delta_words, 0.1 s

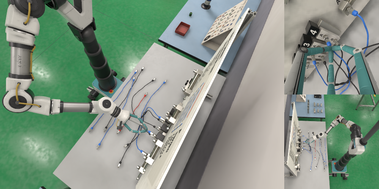R 37 901 156, 77 53 -35, -48 85 21, 0, tips 0 -4 197, 4 3 198, -6 2 198. Base. Camera 1038, 2 92 39, 100 -2 0

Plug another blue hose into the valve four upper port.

R right 3 near 3 tipaway 0 open 19t500514494i479487489m522490490
